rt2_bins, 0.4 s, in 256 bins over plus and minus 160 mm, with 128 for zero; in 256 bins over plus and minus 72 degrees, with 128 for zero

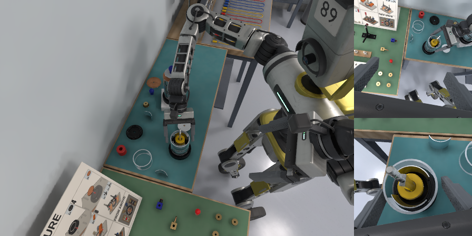R 418 -70 89, 9 58 -81, 99 -16 0, 92. L 292 170 426, 50 -32 -80, -54 -84 0, 110. Base. Camera 511 325 867, -11 -53 -84, -98 21 -1

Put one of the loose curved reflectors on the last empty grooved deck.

0 138 81 159 115 131 115 42 128 128 128 128 128 128 0 128 128 128
